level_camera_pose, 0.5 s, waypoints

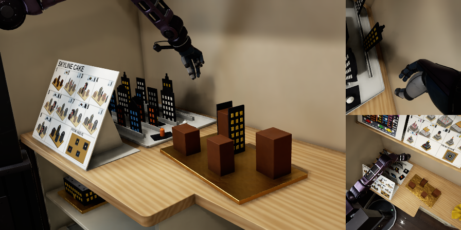R 53 305 1373, 23 95 -18, 37 9 93, 24, tips 12 21 105, 20 58 105, 6 58 105, -9 33 55, -18 33 50. Base. Camera 486, -2 31 95, 100 8 0
R513576593523595482537509593024t500500500i500500500m500500500r500500500l500500500 B500500500

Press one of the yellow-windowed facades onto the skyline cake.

R491572607538592508425526561024r500500499l500500499
